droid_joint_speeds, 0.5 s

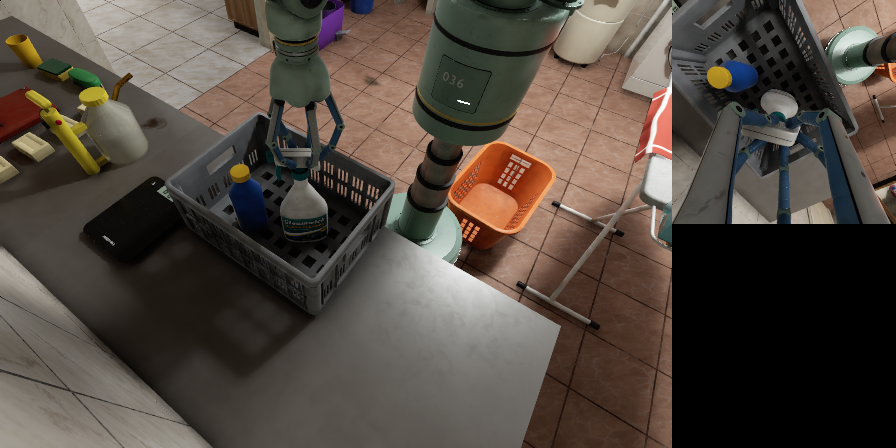R joints 22 20 -7 12 8 24 -107, 595 -123 269, 0 2 -100, -7 100 2, 30, tips 0 -22 191, 13 -4 190, 14 19 190, -10 14 190, -27 -9 191. Torso joints 345. Camera 958 184 735, -48 -31 -82, -57 82 3

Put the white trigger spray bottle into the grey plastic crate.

[0.00, 0.01, 0.00, 0.00, 0.00, 0.00, 0.00, 0.80, 0.000, -0.057, 0.021, 0.052, -0.025, 0.023, 0.048, 0.059, 0.029, -0.045, 0.054, 0.029, -0.071, -0.030, 0.028, 0.000]
